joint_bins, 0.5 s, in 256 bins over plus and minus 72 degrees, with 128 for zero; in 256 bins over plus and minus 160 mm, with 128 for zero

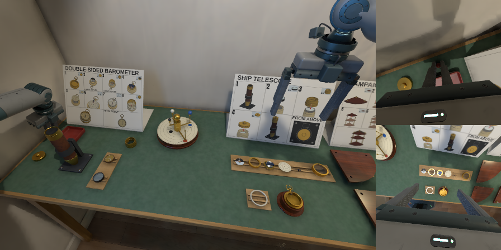R joints 103 43 -84 101 -77 103 -119, 590 -236 305, 0 0 -100, 0 -100 0, 128. L joints 77 63 -93 56 73 -69 79, 621 770 17, 6 33 -94, 99 -17 0, 14. Torso joints 670. Base. Head 10 42. Camera 138 16 622, 73 13 -67, 17 -99 0

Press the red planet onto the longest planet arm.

128 128 128 128 128 128 128 255 131 130 129 131 127 124 128 1 128 128 128 128 128 128
